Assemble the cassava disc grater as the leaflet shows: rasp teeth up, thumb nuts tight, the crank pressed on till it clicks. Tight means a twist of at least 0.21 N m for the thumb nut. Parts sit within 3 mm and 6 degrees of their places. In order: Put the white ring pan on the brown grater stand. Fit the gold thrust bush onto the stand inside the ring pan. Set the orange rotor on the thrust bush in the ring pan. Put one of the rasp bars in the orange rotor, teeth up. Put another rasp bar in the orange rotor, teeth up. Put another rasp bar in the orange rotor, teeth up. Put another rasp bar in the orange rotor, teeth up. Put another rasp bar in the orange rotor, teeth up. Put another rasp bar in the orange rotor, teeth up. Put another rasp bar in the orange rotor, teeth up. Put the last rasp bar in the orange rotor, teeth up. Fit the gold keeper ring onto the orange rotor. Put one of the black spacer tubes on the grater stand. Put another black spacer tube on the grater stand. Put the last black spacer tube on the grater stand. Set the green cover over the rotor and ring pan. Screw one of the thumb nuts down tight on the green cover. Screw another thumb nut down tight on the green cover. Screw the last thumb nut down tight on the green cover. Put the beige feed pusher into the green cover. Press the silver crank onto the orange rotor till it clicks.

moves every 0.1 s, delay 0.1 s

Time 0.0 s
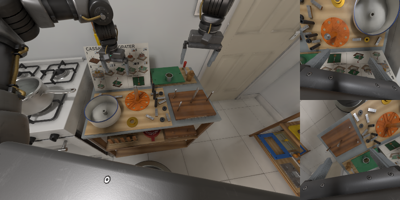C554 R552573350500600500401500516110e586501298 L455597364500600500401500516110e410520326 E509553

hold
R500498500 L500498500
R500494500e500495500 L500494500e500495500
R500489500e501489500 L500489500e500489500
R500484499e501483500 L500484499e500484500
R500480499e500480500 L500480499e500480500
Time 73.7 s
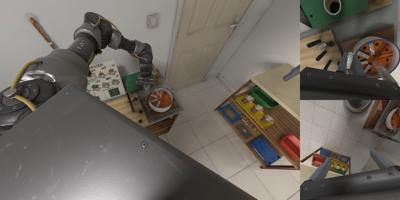C560 R632570300500600500415500553110e625493237 L500662371500600500598500481015e452556359 E532559

L556493509500512500500
L554496500500510500500
L545503495501508500500
L534512494501507499500
L520525497
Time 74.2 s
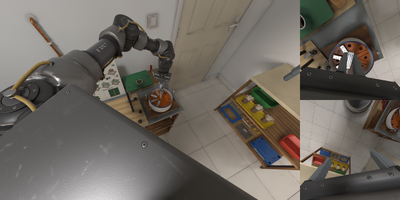C560 R632570300500600500415500553110e624493238 L525663372500600500593500464015e477559355 E532559

L508536498500501500500
L503535499
L500526500
L499514500
hold
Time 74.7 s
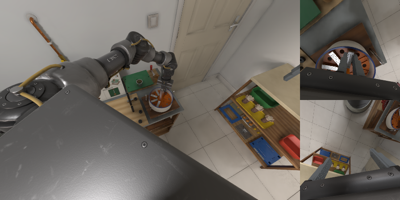C560 R632570300500600500415500553110e624493237 L528678371500600500593500463015e484571350 E532559

hold
hold
hold
L500502501
L501505501
L501506500
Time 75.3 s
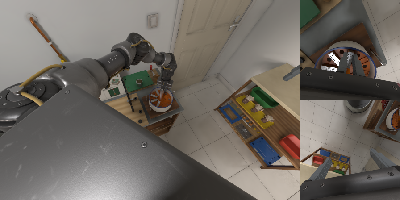C560 R632570300500600500415500553110e625493238 L528678371500600500593500463015e485571349 E532559

L500505500
L499504500
L499504500
hold
hold
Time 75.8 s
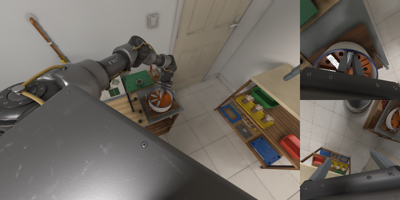C560 R632570300500600500415500553110e625493238 L528681372500600500593500463015e485573348 E532559

L500501500500499500514
L500500500500499500511
L500500499500500500500
hold
L500498500
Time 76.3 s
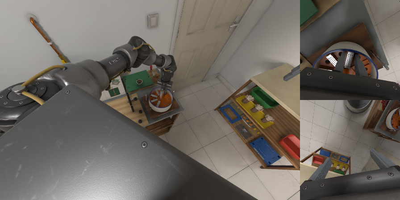C560 R632570300500600500415500553110e624493238 L528681371500600500593500463026e485573348 E532559

L500488500
L498475500
L491464498e480469514
L482460495500500500505e472465517
L468469492500498500500e461472517
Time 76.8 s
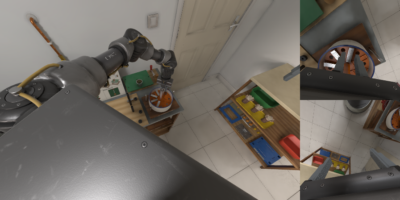C560 R632571300500600500415500553110e624493238 L525670371500600500593500463026e477562354 E532559

L454483489499496500500
L446497487499496500497
L443506486499496500500
L442510485499496500500
L443510486500497500500
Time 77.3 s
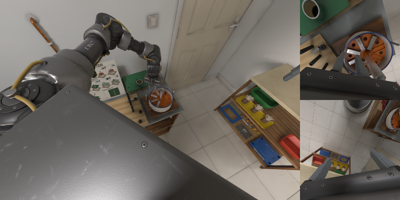C560 R632570300500600500415500553110e625493238 L499665364500600500595500470028e448558359 E532559

L443509486500497500500
L443508486499496500500e449500493
L443509485499496500500e447506488
L444510485500497500500e445508484
L442510485500496500500
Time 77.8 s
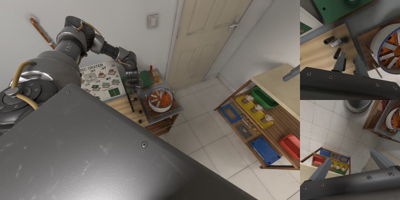C560 R632571300500600500415500553110e625493238 L468670357500600500597500476028e418561354 E532559

L442509486500496500500
L441510486500496500500
L442510486500497500500e451502471
L443509486500497500500e454500469
L442508487500496500500
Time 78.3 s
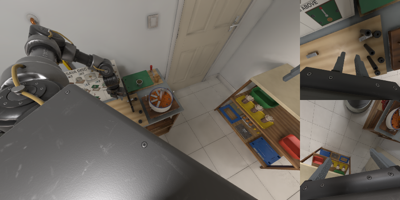C560 R632570300500600500415500553110e625493238 L437675349500600500598500482028e391561340 E532559

L443509486500496500500
L443510485500496500500
L443509486500496500500
L443509486500497500500
L442510486500497500500
